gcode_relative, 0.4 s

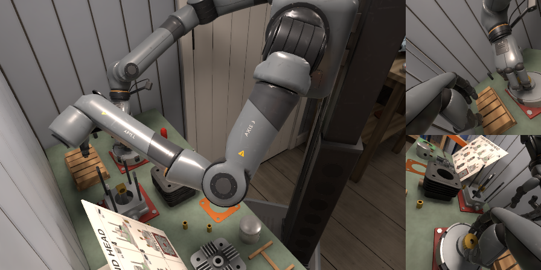R 542 140 78, 0 0 -100, -16 99 0, 29, tips 16 23 123, 25 69 125, 6 68 124, -13 41 58. L 600 280 159, 13 -11 -99, -75 65 -17, 30, tips 17 -24 123, 26 -70 125, 6 -70 124, -13 -40 67. Base. Camera 103 783 743, 20 -72 -66, -97 -25 -2

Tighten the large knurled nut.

T1 G91 G1 X0.1 Y-0.5 Z0.2 A0.1 B-0.3 C-21.5 S13.5
T1 M100 (thumb) 0.4 1.4 -1.0
T1 M100 (middle) 0.0 -1.0 -0.4
T1 M100 (ring) -0.1 1.1 -1.1
T2 G91 G1 X0.0 Y0.0 Z0.0 A0.0 B0.0 C0.0 S29.9
